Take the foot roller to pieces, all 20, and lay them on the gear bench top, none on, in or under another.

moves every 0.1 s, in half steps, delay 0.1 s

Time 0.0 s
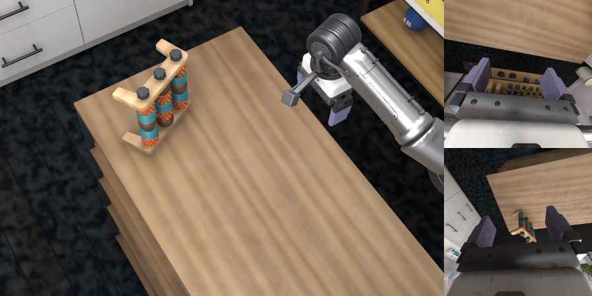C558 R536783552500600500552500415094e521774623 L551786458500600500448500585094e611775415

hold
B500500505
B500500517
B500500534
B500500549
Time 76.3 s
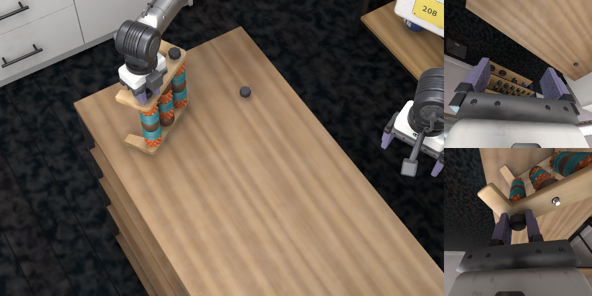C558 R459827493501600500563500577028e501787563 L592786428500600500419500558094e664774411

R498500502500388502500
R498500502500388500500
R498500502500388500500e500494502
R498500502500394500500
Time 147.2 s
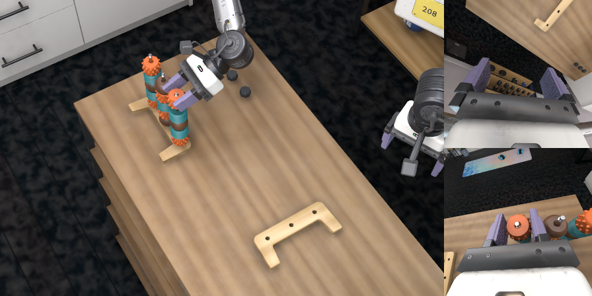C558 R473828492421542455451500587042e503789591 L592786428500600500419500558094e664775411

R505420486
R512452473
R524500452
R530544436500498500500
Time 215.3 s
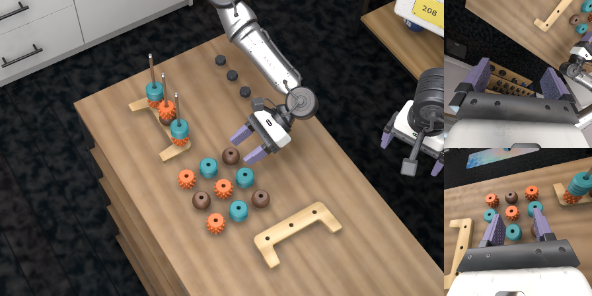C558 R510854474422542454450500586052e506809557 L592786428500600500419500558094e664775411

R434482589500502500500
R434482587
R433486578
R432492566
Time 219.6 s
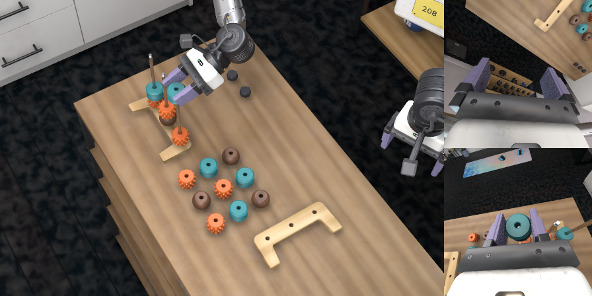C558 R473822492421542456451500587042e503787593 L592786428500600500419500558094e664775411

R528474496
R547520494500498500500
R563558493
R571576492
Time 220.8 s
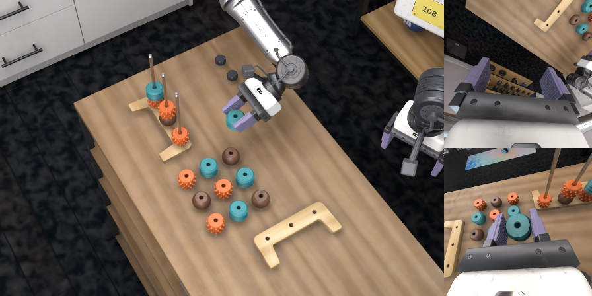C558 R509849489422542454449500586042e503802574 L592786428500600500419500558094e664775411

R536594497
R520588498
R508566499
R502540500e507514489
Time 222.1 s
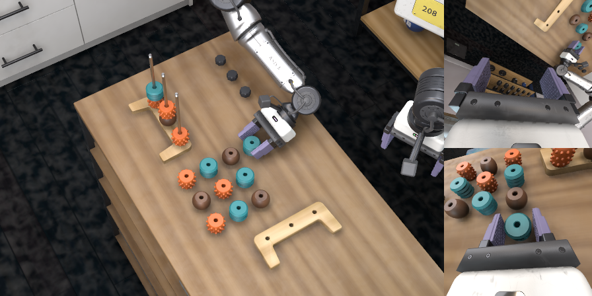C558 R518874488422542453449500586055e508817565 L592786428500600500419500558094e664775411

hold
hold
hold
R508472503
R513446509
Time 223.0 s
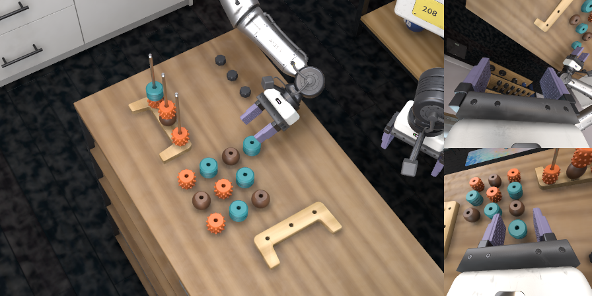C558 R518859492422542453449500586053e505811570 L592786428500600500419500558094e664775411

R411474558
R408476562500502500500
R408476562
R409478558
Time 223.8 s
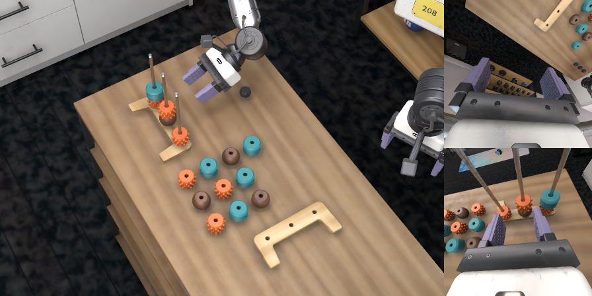C558 R482850514421542455451500587053e508792605 L592786428500600500419500558094e664775411

R474508494
R490504497
hold
R498500500
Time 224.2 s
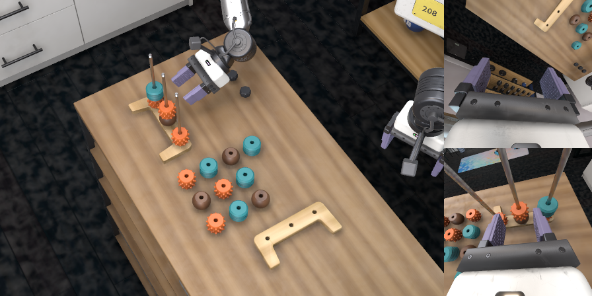C558 R477851513421542455451500587053e508792605 L592786428500600500419500558094e664775411

hold
hold
hold
R489516493e493498485
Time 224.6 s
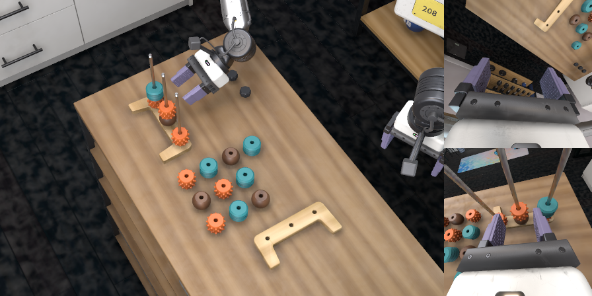C558 R477851513421542456451500587053e508792605 L592786428500600500419500558094e664775411

R473534484500498500500
R462540477
R458540476
R460530476
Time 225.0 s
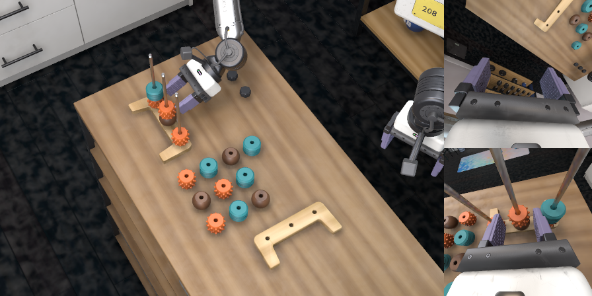C558 R471858510421542455450500587053e506793600 L592786428500600500419500558094e664775411

R468518481
R481508490
R494502497
hold
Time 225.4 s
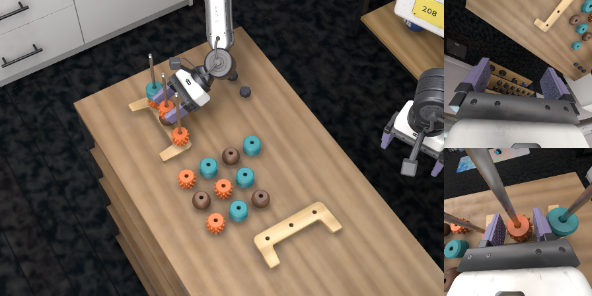C558 R465861506421542455450500587053e505796595 L592786428500600500419500558094e664775411

R500500500500500500475
hold
R500500500
hold
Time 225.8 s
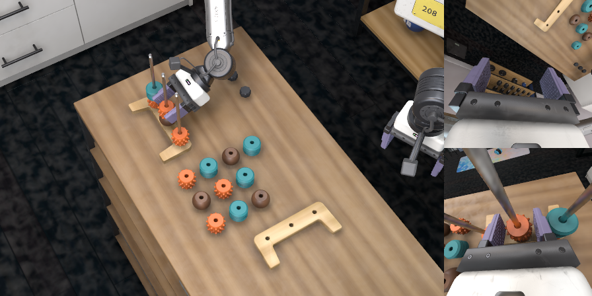C558 R465861506422542455450500587053e505796595 L592786428500600500419500558094e664775411

hold
hold
hold
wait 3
R500470500
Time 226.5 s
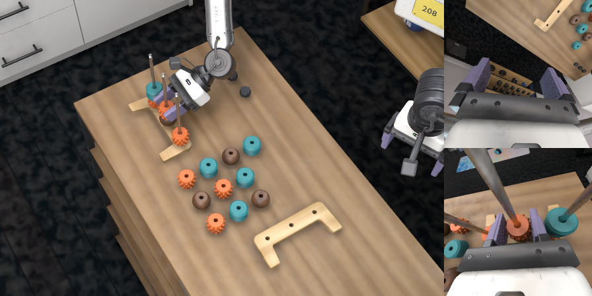C558 R465861507422542455450500587042e505796595 L592786428500600500419500558094e664775411

R500438500
R498410500
R498394500
R500386500
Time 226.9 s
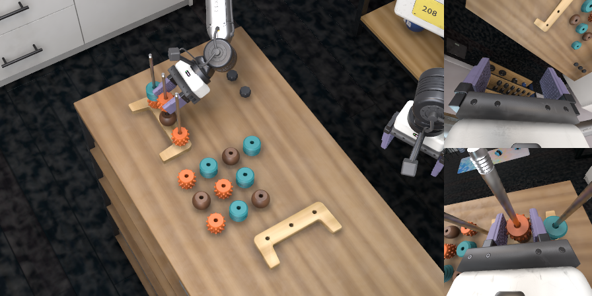C558 R465850507421542455450500587042e506792599 L592786428500600500419500558094e664775411

R500384498
R500386498
R500386498
R508386495
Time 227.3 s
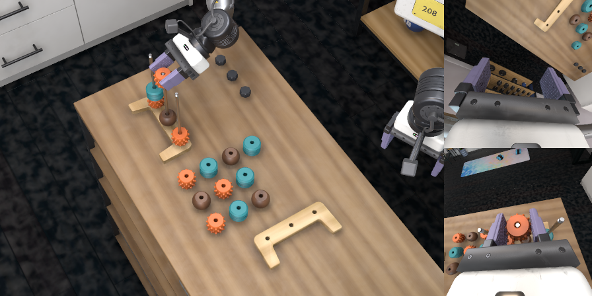C558 R465826507422542455450500587042e508785606 L592786428500600500419500558094e664775411

R521390490
R542410478
R561438465e487484469 Le502500500
R576486457e482492454
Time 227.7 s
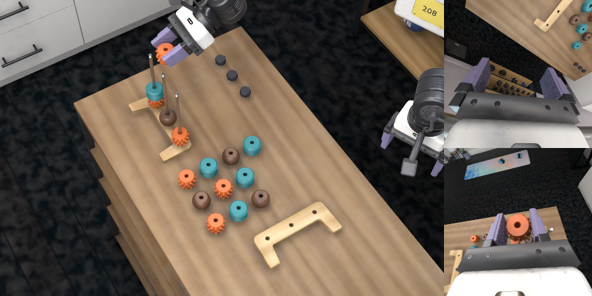C558 R470804504422542455450500587042e508782607 L592786428500600500419500558094e664775411

R580532455e481506444
R578566457500498500500e481516440
R574580460
R570584462
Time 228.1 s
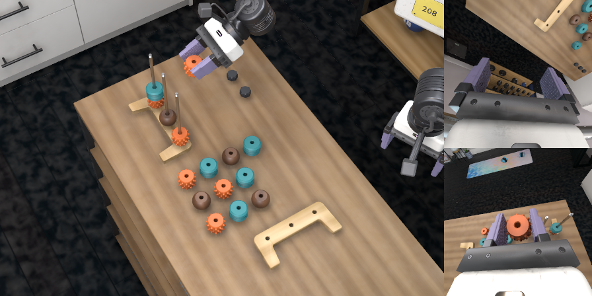C558 R486808495422542454450500586042e504782596 L592786428500600500419500558094e664775411

R568586462
R567586464
R567586464
R567586464e501548416
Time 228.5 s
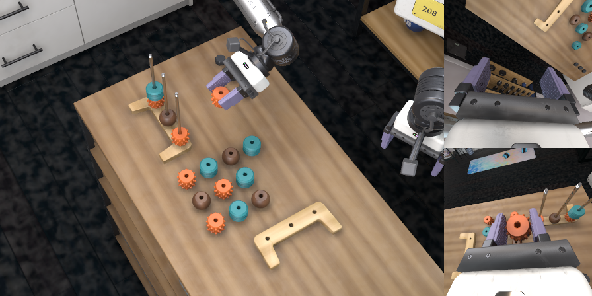C558 R500825487422542454449500586042e501790581 L592786428500600500419500558094e664775411

R567584464e508550414
R567584464
R565586464
R563590465500498500500
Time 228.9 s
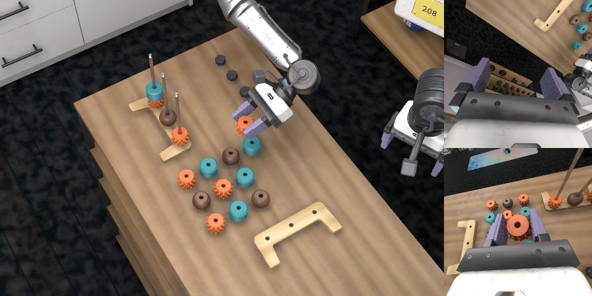C558 R514843480422542454449500586042e503801563 L592786428500600500419500558094e664775411

R555594471
R538596481
R521594490e527548470
R508572497
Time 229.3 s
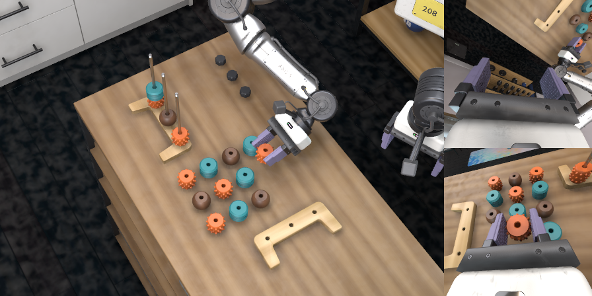C558 R525863473422542454449500586042e509815550 L592786428500600500419500558094e664775411

R502542500
R498518500
R500506500
hold
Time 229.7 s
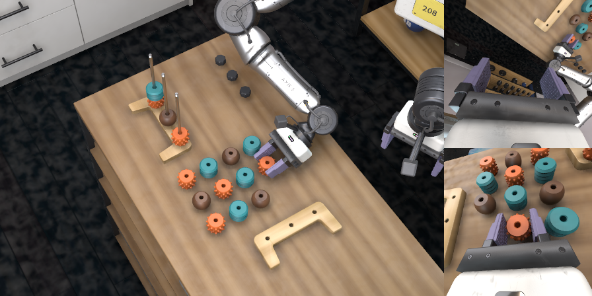C558 R527874473422542453449500586042e512820548 L592786428500600500419500558094e664775411

hold
R500502500500500500515
R500502500500500500511
hold
hold
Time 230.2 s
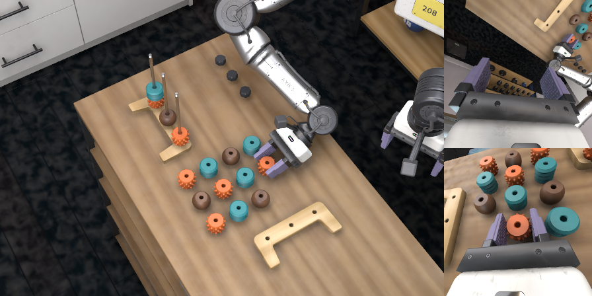C558 R527874473422542453448500586047e512820548 L592786428500600500419500558094e664775411

hold
hold
hold
hold
R506474505
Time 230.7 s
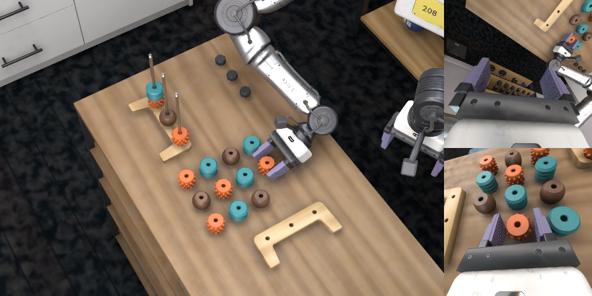C558 R527874473422542453449500586053e512820548 L592786428500600500419500558094e664775411

R513448509
R512430519
R502428528
R474444546
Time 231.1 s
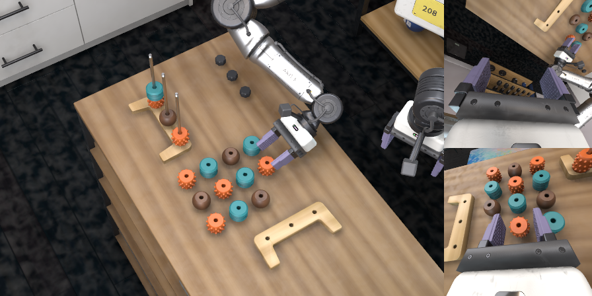C558 R529863476422542453448500586053e510816550 L592786428500600500419500558094e664775411

R444466561e471454578
R425482572
R421486573500502500500
R423486576
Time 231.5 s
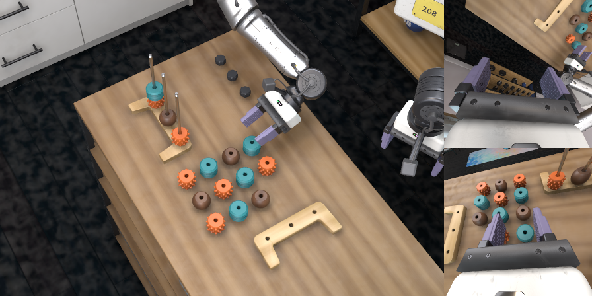C558 R517856489422542453449500586053e504807565 L592786428500600500419500558094e664775411

R425486574
R423486574
R421486573
R421486575
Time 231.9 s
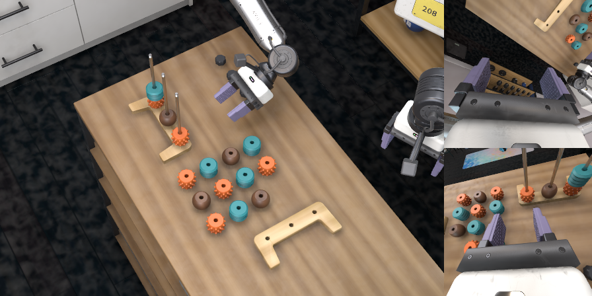C558 R501853504422542454449500586053e504799588 L592786428500600500419500558094e664775411

R423486576
R423486576500502500500
R423488572
R424492562
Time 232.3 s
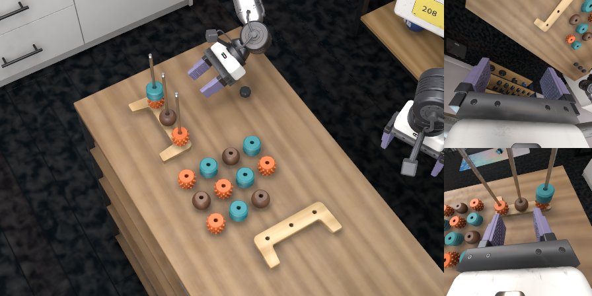C558 R485850520422542455450500586053e509790609 L592786428500600500419500558094e664775411

R426498548
R438504525
R455510504
R476510494
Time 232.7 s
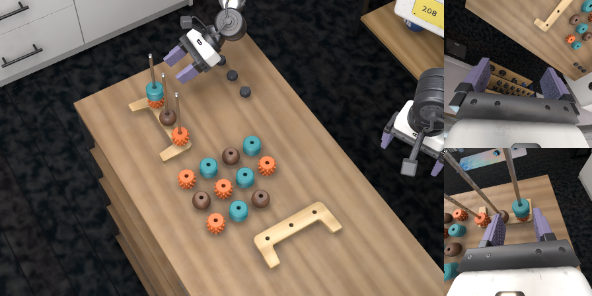C558 R470850528422542454450500586053e514786618 L592786428500600500419500558094e664775411

R490506495
hold
hold
hold
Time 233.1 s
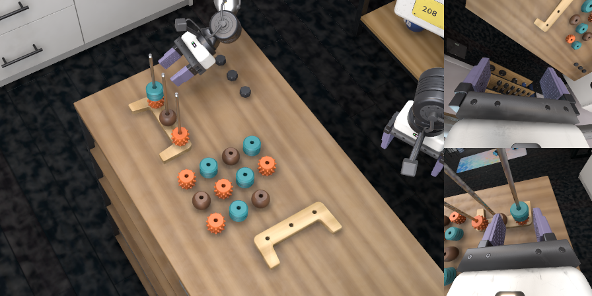C558 R468851528422542455450500587053e513787616 L592786428500600500419500558094e664775411

hold
hold
R487516493
R473534486
R462542477
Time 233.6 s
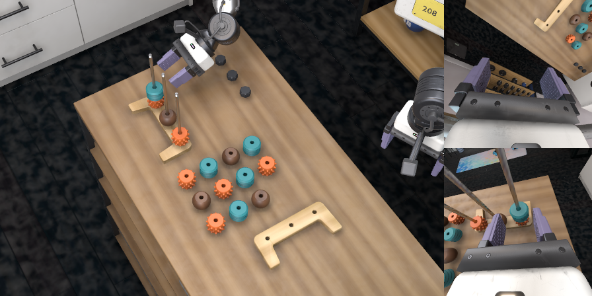C558 R467853527422542455450500587053e512787615 L592786428500600500419500558094e664775411

R458538474e480514456
R460528476
R466516481
R483510490
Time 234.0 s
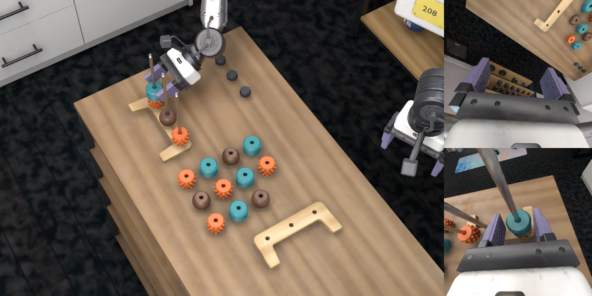C558 R458860522422542454450500586053e508791607 L592786428500600500419500558094e664775411

hold
R500500500
R500498500500500500475
hold
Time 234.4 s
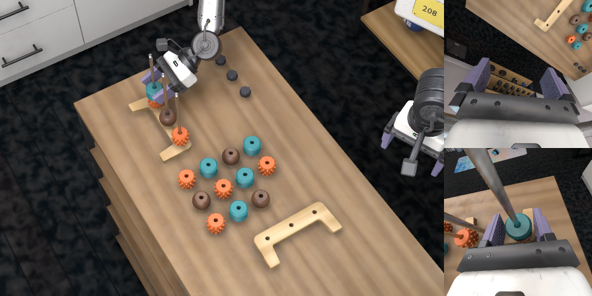C558 R457861521422542455450500587053e508792605 L592786428500600500419500558094e664775411

R500500500
hold
hold
hold
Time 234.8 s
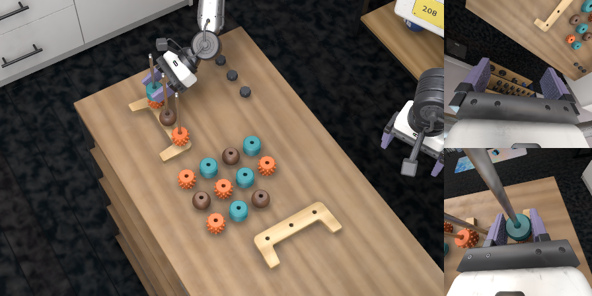C558 R457861521422542455450500587042e508791605 L592786428500600500419500558094e664775411

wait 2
R500472500
R500440500
R500408500
R500392500
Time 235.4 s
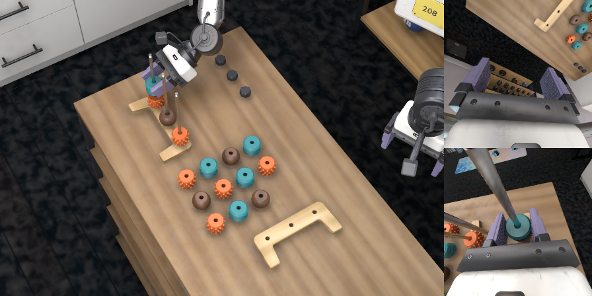C558 R457853521422542455450500587042e509789607 L592786428500600500419500558094e664775411

R500382500
R498382500
R500384500
R500386498
